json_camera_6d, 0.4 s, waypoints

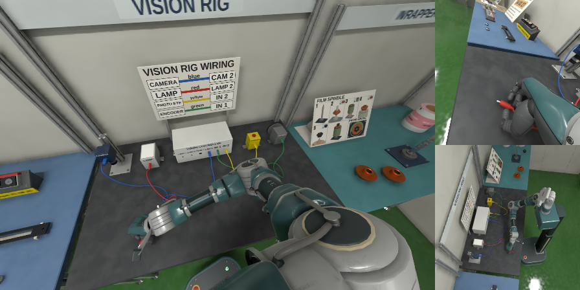R -289 370 612, -9 81 58, -94 -26 21, 10, tips 17 29 106, 18 65 107, 6 44 74, -10 40 66, -21 39 59. Base. Camera 713, 0 -64 -77
{"arm": {"position": [-0.289, 0.370, 0.612], "rotation": [-0.323, 0.527, -0.786, -0.942, -0.257, 0.214], "gripper": 0.010, "thumb": [0.017, 0.029, 0.106], "index": [0.018, 0.065, 0.107], "middle": [0.006, 0.044, 0.074], "ring": [-0.010, 0.040, 0.066], "little": [-0.021, 0.039, 0.059]}, "base": [0.000, 0.000, 0.000]}

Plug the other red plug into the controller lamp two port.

{"arm": {"position": [-0.290, 0.377, 0.621], "rotation": [-0.331, 0.525, -0.784, -0.939, -0.265, 0.219], "gripper": 0.010, "thumb": [0.017, 0.029, 0.106], "index": [0.017, 0.065, 0.107], "middle": [0.006, 0.044, 0.074], "ring": [-0.010, 0.041, 0.065], "little": [-0.021, 0.039, 0.060]}, "base": [0.000, 0.000, 0.000]}
